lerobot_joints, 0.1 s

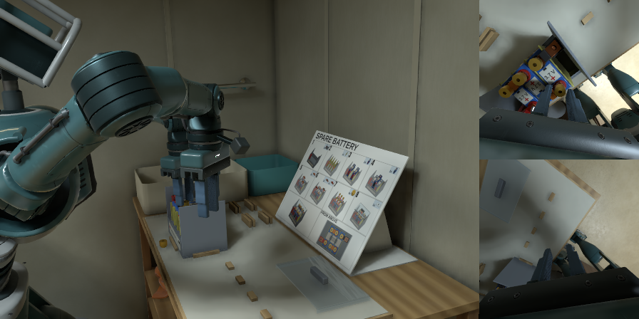R joints 138 50 -125 120 -61 81 104, 366 -209 1000, -2 1 -100, -71 -70 1, 28. L joints 100 33 -93 115 98 -89 -152, 381 86 928, 0 1 -100, -81 -59 0, 28. Torso joints 322. Base. Camera 158 -999 1289, 32 92 -23, 94 -34 -5
{"right_j1.pos": 138.3, "right_j2.pos": 49.8, "right_j3.pos": -124.7, "right_j4.pos": 120.2, "right_j5.pos": -61.0, "right_j6.pos": 80.8, "right_j7.pos": 103.9, "right_grip.pos": 26, "left_j1.pos": 99.6, "left_j2.pos": 32.5, "left_j3.pos": -93.3, "left_j4.pos": 114.6, "left_j5.pos": 98.2, "left_j6.pos": -88.8, "left_j7.pos": -152.1, "left_grip.pos": 26, "t1.pos": 322.1, "forward.pos": 0.0, "left.pos": 0.0, "turn_left.pos": 0.0}

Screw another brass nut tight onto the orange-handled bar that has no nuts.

{"right_j1.pos": 138.3, "right_j2.pos": 49.8, "right_j3.pos": -124.7, "right_j4.pos": 120.3, "right_j5.pos": -61.1, "right_j6.pos": 80.8, "right_j7.pos": 103.9, "right_grip.pos": 26, "left_j1.pos": 99.8, "left_j2.pos": 32.5, "left_j3.pos": -93.4, "left_j4.pos": 114.5, "left_j5.pos": 98.3, "left_j6.pos": -88.8, "left_j7.pos": -146.0, "left_grip.pos": 26, "t1.pos": 322.2, "forward.pos": -0.1, "left.pos": 0.1, "turn_left.pos": 0.0}
